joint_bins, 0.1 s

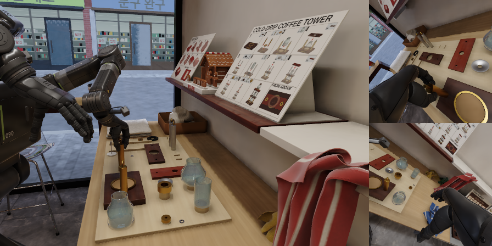R joints 112 70 -64 133 -88 94 -126, 361 -242 1096, 0 0 -100, 99 17 0, 96, tips 15 -12 123, 21 106 124, 4 106 125, -13 107 122, -28 104 102. L joints 123 20 -118 120 94 -98 162, 388 137 923, 0 0 -100, -34 -94 0, 18, tips 16 -30 124, 23 -62 125, 6 -63 125, -10 -43 56, -22 -42 51. Torso joints 236. Base. Camera 642 -770 1281, 0 96 -27, 100 1 2

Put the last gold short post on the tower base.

128 128 128 128 128 128 128 255 128 128 128 128 128 128 128 128 128 128 128 128 128 128 128 127 128 128 128 127 128 128 8 128 128 128 128 128 128 128 128 128 128 128 128 128 128 128 128 128 128 128
